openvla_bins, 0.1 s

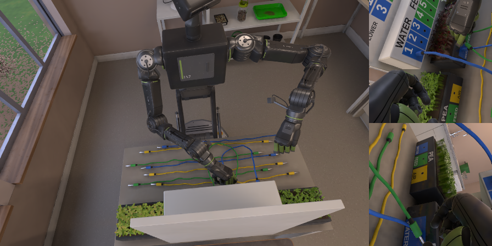R 185 288 938, 13 91 39, 93 3 -37, 12, tips 18 28 107, 17 66 108, 6 43 74, -10 40 66, -21 39 60. L 404 106 847, 29 68 68, 63 -67 40, 12, tips 18 -28 106, 18 -66 108, 6 -44 74, -10 -41 66, -22 -39 60. Base. Camera 1035, -10 -55 -83

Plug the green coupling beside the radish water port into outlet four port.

132 127 128 132 129 135 34 128 128 128 128 128 128 128 128 128 128 128 128 128 128 128 139 130 135 129 118 117 31 128 128 128 128 128 128 128 128 128 128 128 128 128 128 128 128 128 128
